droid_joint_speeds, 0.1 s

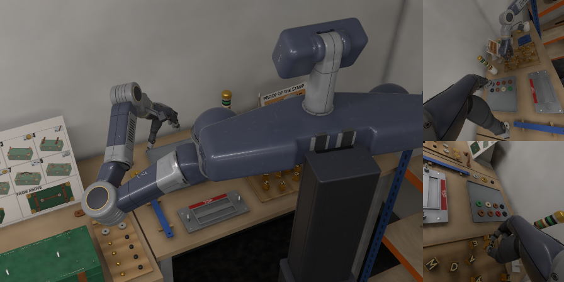R joints 34 51 -88 81 61 -50 -16, 500 -19 897, 0 -1 -100, 50 86 0, 3, tips 15 34 124, 16 60 125, 7 44 66, -10 41 58, -21 40 53. L joints 85 69 -71 107 95 -82 -33, 404 300 1106, -1 0 -100, -63 78 0, 96, tips 15 12 123, 21 -106 124, 4 -106 125, -13 -107 122, -28 -104 102. Torso joints 685. Base. Camera -804 438 2147, 73 -17 -66, -23 -97 0

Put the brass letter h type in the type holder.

[-0.61, -0.45, 0.31, 0.65, -1.80, -0.75, 2.23, 1.00, 0.000, 0.000, 0.000, 0.000, 0.000, 0.000, 0.000, 0.000, 0.000, 0.000, 0.000, 0.000, 0.000, 0.000, 0.000, 0.00, 0.00, -0.01, 0.00, -0.01, 0.00, 0.00, 0.00, 0.000, 0.000, 0.000, 0.000, 0.000, 0.000, 0.000, 0.000, 0.000, 0.000, 0.000, 0.000, 0.000, 0.000, 0.000, 0.002, 0.000, 0.000, 0.00]
